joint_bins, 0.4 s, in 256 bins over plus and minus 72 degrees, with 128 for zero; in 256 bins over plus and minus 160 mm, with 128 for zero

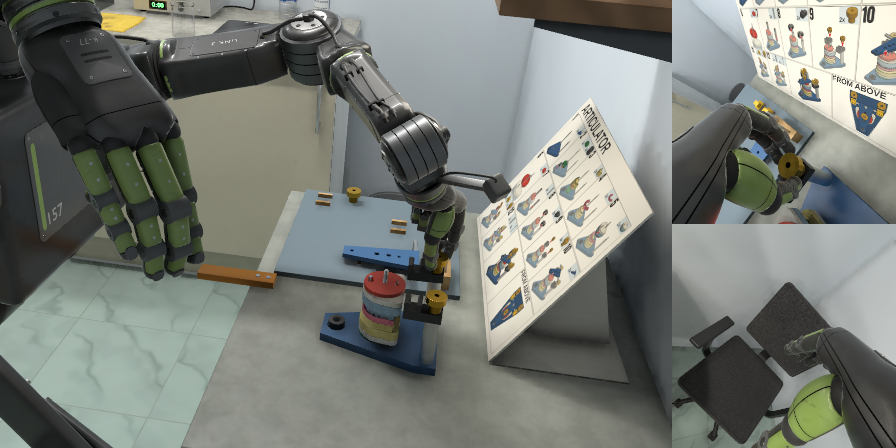R joints 148 61 -95 113 -84 114 -105, 356 -310 379, 0 0 -100, 86 -51 0, 96, tips 15 -12 123, 21 106 124, 4 106 125, -13 107 122, -28 104 102. L joints 106 13 -108 72 80 -104 127, 570 136 123, 0 0 -100, -30 -95 0, 21, tips 15 -29 124, 23 -66 125, 6 -64 125, -10 -40 61, -21 -40 55. Torso joints 381. Base. Camera 583 -726 645, -16 85 -49, 97 22 7

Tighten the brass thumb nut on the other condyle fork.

128 128 128 127 128 128 128 255 128 128 128 128 128 128 128 128 128 128 128 128 128 128 128 133 153 128 163 109 167 73 15 128 129 128 129 128 128 128 128 129 128 127 125 128 128 126 127 128 128 128
